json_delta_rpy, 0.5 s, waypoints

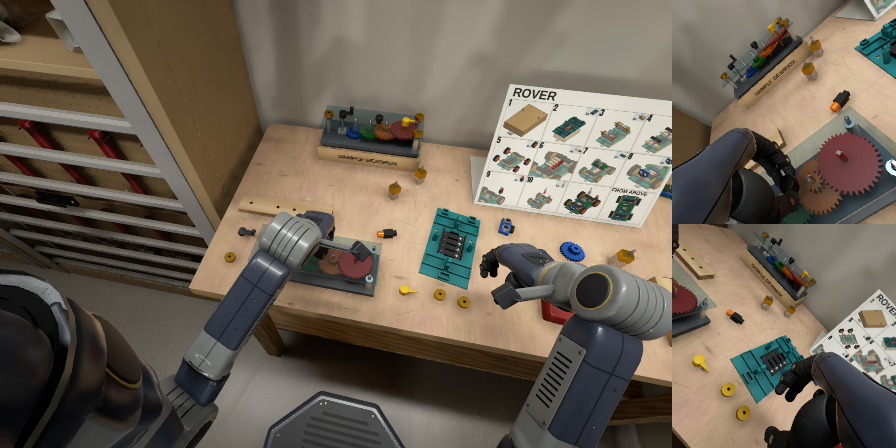R 399 -219 144, 0 0 -100, 97 26 0, 36, tips 15 21 124, 24 72 126, 6 72 125, -10 40 66, -21 39 59. L 437 116 90, 0 1 -100, -100 0 0, 12, tips 15 -34 124, 24 -62 125, 5 -60 124, -10 -43 56, -22 -42 51. Base. Head 12 55. Camera 103 15 685, 56 12 -82, 21 -98 0

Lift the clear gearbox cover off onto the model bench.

{"right": {"position": {"x": 0.0, "y": 0.1, "z": 0.0}, "thumb": {"thumb_x": -0.1, "thumb_y": -0.6, "thumb_z": 0.1}, "index": {"index_x": 0.0, "index_y": -0.2, "index_z": -0.5}, "ring": {"ring_x": 0.0, "ring_y": 0.0, "ring_z": 0.1}, "little": {"little_x": 0.1, "little_y": 0.0, "little_z": 0.0}}, "left": {"position": {"x": 0.2, "y": -0.8, "z": 4.3}, "rotation": {"roll": 0.0, "pitch": -0.1, "yaw": 0.0}, "grip": 0.00, "thumb": {"thumb_x": 2.7, "thumb_y": -24.3, "thumb_z": -10.0}, "index": {"index_x": -2.1, "index_y": 14.2, "index_z": -5.6}, "middle": {"middle_x": 0.1, "middle_y": 9.4, "middle_z": -4.8}, "ring": {"ring_x": -0.3, "ring_y": -0.3, "ring_z": 0.0}, "little": {"little_x": 0.4, "little_y": 0.0, "little_z": -0.1}}, "head": {"pan": -0.1, "tilt": -0.1}}
